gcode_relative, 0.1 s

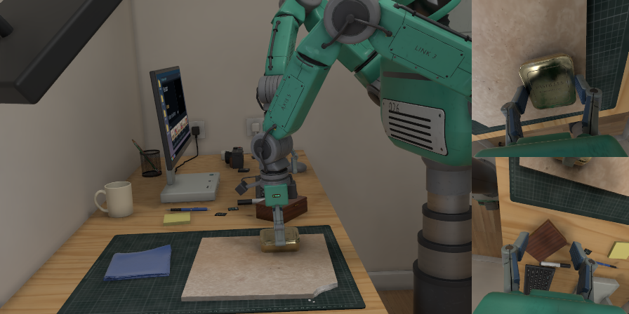R 400 -158 151, 0 0 -100, 98 -20 0, 72. L 444 24 43, -5 -3 -100, -20 -98 4, 78. Base. Camera 680 1089 469, -13 -97 -21, -99 15 -6

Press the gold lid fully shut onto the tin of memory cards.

T2 G91 G1 X-0.8 Y0.3 Z-1.5 A1.0 B-0.7 C0.1 S68.7
